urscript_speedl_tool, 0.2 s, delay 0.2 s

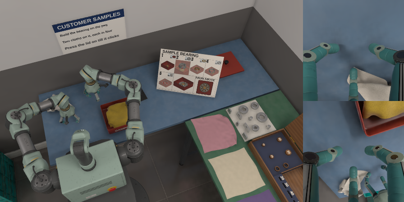R -360 1430 951, 0 100 0, -49 0 -87, 50, tips 0 -33 147, 29 17 147, -28 16 147. L -522 1536 834, 0 100 0, -77 0 -64, 64, tips 0 41 146, 34 -20 146, -34 -20 146. Base. Camera 1560, 0 84 54, 100 -1 0

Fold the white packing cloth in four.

speedl(in_tool([0.000, 0.000, 0.000, 0.00, 0.00, 0.00]), a=5) # right
rq_move(166) # right
set_thumb([0.000, 0.000, 0.000]) # right
set_index([0.000, 0.000, 0.000]) # right
set_middle([0.000, 0.000, 0.000]) # right
speedl(in_tool([-0.047, -0.014, -0.013, 0.00, 0.00, 0.61]), a=5) # left
rq_move(152) # left
set_thumb([0.000, -0.027, -0.004]) # left
set_index([-0.033, 0.023, -0.004]) # left
set_middle([0.033, 0.019, -0.004]) # left
set_base([0.000, 0.000, 0.00])
